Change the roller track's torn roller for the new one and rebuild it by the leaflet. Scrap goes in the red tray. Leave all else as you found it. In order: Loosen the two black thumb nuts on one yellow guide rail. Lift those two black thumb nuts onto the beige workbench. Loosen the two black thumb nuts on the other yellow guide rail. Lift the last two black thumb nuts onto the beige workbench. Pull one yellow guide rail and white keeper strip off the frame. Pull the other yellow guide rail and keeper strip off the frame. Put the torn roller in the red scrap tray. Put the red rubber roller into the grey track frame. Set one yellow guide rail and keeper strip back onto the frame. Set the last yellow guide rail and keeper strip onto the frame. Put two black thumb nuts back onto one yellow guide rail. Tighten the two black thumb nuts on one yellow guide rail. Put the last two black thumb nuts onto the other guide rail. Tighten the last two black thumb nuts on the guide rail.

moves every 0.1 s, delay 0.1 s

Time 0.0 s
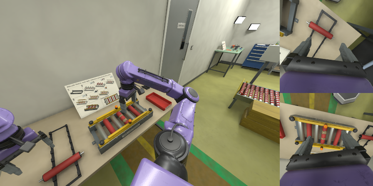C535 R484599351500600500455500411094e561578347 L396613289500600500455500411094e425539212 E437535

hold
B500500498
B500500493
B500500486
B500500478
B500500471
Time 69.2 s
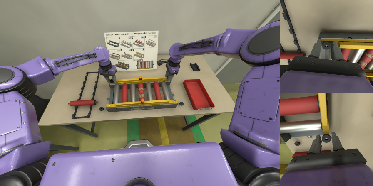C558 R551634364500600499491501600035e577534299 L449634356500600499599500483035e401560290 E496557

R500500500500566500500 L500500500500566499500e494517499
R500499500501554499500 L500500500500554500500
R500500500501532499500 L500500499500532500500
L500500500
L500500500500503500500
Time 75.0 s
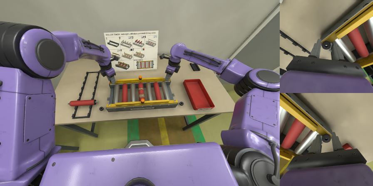C558 R551634364500600500557500582035e603569300 L449634356500600500565500424035e446530287 E496557

R500499500500559500500 L500500500500559500500
R500500500500565500500 L499500500500564500500
R499500500500566500500e497488500 L499501500500566500500
R500500500500566500500 L500500499500566500500
R500500500500566500500 L500500499500566500500e471506502
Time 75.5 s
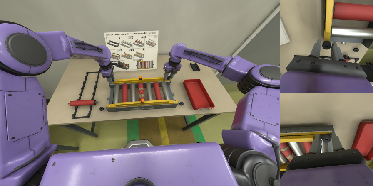C558 R551634365500600500600500502035e602564300 L449634356500600500476500403035e436531288 E496557

R500499500500566500500 L500499500500566500500
R500499499500566500500e496488500 L500500500500566500500
R500499499500566500500 L500500500500566500500
R500500500500566500500 L500500500500565500500
R500500500500566500500e493486501 L500500500500565500500e473514502
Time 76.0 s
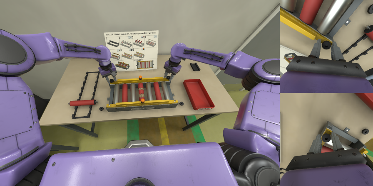C558 R551634364500600500563500422035e601559300 L449634356500600500409500459035e426534289 E496557

R500500500500566499500 L500500500500566500500
R500500500500566499500e492486500 L499500500500566500500
R500499500500566500500 L500500500500566500500
R501499500500566500500 L500500500500566500500
R500499500500566500500e490485500 L501500500500566500500e480518501
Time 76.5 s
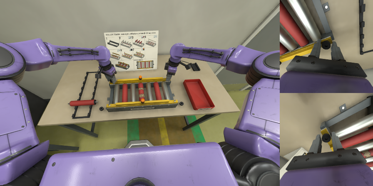C558 R551634364500600500468500405035e597552300 L449634356500600500417500555035e415540289 E496557

R500500500500566500500 L500500500500566500500
R500500500500566500500 L499500500500565500500
R500500500500566500500 L499500500500565500500e485519501
R500499499500566500500 L500500500500566500500
R500499499500566500500e485485499 L500500500500566500500
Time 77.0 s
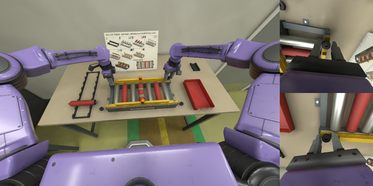C558 R551634365500600500403500477035e592545300 L449634356500600500502500600035e407548290 E496557

R500499500500566500500 L500500500501566500500
R500500500500566500500 L500500500500566500500e489518500
R500500500500566500500 L501500499500566500500
R500500500501566500500 L500500500500566500500
R500500500501566500500e478486498 L500500500500566500500e492517500
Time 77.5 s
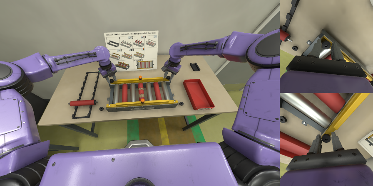C558 R551634364500600499428501570035e583538299 L449634356500600500586500551035e403556290 E496557

R501499500500566500500 L500500500500566500500
R501499500500566500500 L500500500500566500500
R500499500500566500500 L500500500500566500500
R500500500500566500500e474492498 L500500499500566499500e494516499
R500500500500562500500 L499500499500562499500
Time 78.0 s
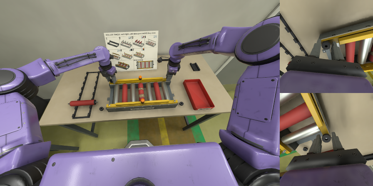C558 R551634364500600500531500595035e570531298 L449634356500600500584500446035e400564290 E496557

R500500500500543500500 L500500500500543500500
R500500500500522500500 L500500500500522500500
hold
hold
hold
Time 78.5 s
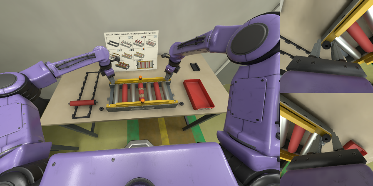C558 R551634365500600500565501576035e565530298 L449634356500600500558500418035e399566290 E496557

L500500500
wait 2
R499500499
hold
R499499500
R500499500
hold
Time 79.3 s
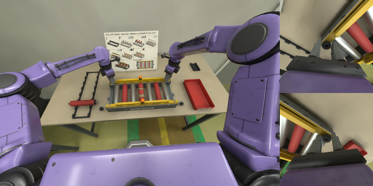C558 R551634364500600500564500577035e565530298 L449634356500600500558500418035e399566290 E496557

hold
R500500500500500500465 L500500500500500500465
hold
hold
hold
R499500500500488500500 L500500500500488500500
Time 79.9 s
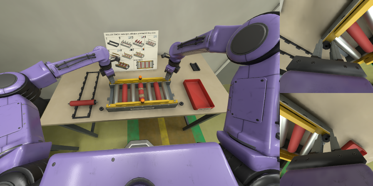C558 R551634365500600500564500576026e565530298 L449634356500600500558500418027e399566290 E496557

R499500499500466500500 L500500500500467500500e501496500
R499500500500447500500 L499500500500447500500
R499500500500437500500 L499500500500437500500
R499499500500434500500 L499499500500435500500
R499499500500434500500 L500499500500434500500e505485500
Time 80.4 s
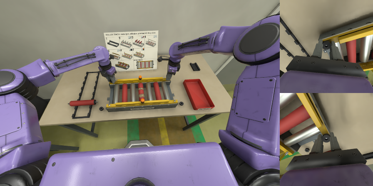C558 R551634365500600500508500600026e570532298 L449634356500600500594500467027e399563290 E496557

R499499500500434501500e528512501 L500499500500434500500
R498499500500434501500 L500499500500434500500
R498499500500434501500 L500499500500434500500
R498499500500434501500e525516502 L500499500500434500500
R499499499500434501500 L500499500500434500500e509483500
